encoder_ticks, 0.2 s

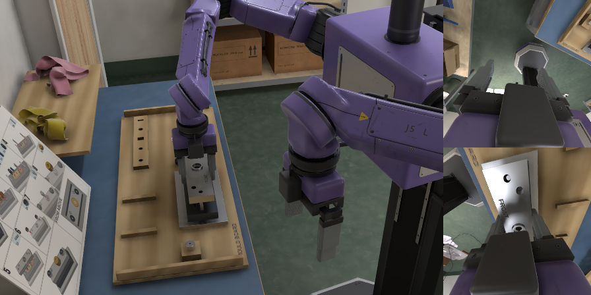R joints 112 41 60 112 -55 -84 11, 455 -144 86, -1 0 -100, 98 -22 -1, 56. L joints 154 66 46 120 -24 -116 84, 403 286 268, 0 0 -100, 0 -100 0, 94. Torso joints 730. Base. Camera 707 806 837, -26 -78 -57, -94 35 -5
3325,2520,2735,3324,1422,1094,2178,56,3802,2803,2574,3411,1774,731,3000,94,730,0,0,2048

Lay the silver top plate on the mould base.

3330,2520,2736,3327,1426,1089,2179,46,3805,2807,2573,3415,1774,729,3002,94,730,0,0,2048
